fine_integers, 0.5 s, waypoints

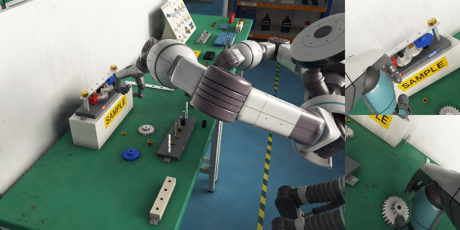R 664 -200 34, 6 0 -100, 100 6 6, 33, tips 23 21 138, 23 95 140, 9 54 93. L 847 163 205, 7 0 -100, -100 -5 -7, 16, tips 25 -32 134, 25 -84 135, 8 -55 93. Base. Camera 265 1194 877, 30 -78 -55, -93 -36 0
66437,-20022,3422,21230,22594,621,3338,2332,2111,13815,2332,9530,14020,868,5447,9280,84696,16347,20467,-22401,21296,-744,1623,2464,-3247,13366,2549,-8371,13504,835,-5450,9287,0,0,0

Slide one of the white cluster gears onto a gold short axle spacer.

66405,-19941,2406,21133,22646,606,2726,2432,2611,13315,2431,9030,13520,870,5452,9114,84671,16345,20443,-22281,21373,-641,1649,2457,-3221,13333,2574,-8412,13518,836,-5468,9256,12,21,1
